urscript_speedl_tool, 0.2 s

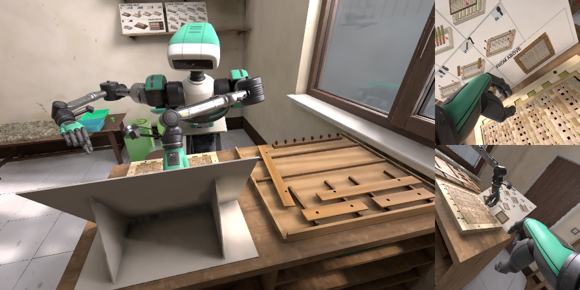R -510 363 642, 35 88 -33, 63 -48 -61, 50, tips 15 2 124, 15 91 125, 6 44 74, -9 40 66, -21 40 59. L -153 421 470, -3 98 20, -18 -20 96, 25, tips 15 -26 124, 24 -67 125, 6 -67 125, -10 -40 66, -21 -39 60. Base. Camera 476, -2 49 87, 100 4 0

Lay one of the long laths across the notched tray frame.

speedl(in_tool([0.000, 0.000, 0.000, 0.00, 0.00, 0.00]), a=5) # right
rq_move(122) # right
set_thumb([0.000, 0.000, 0.000]) # right
set_index([0.000, 0.000, 0.000]) # right
set_middle([0.000, 0.000, 0.000]) # right
set_ring([0.000, 0.000, 0.000]) # right
set_little([0.000, 0.000, 0.000]) # right
speedl(in_tool([-0.001, -0.009, 0.025, 0.00, 0.00, 0.02]), a=5) # left
rq_move(189) # left
set_thumb([0.000, 0.000, 0.000]) # left
set_index([0.000, 0.000, 0.000]) # left
set_middle([0.000, 0.000, 0.000]) # left
set_ring([0.000, 0.000, 0.000]) # left
set_little([0.000, 0.000, 0.000]) # left
set_base([0.000, 0.000, 0.00])
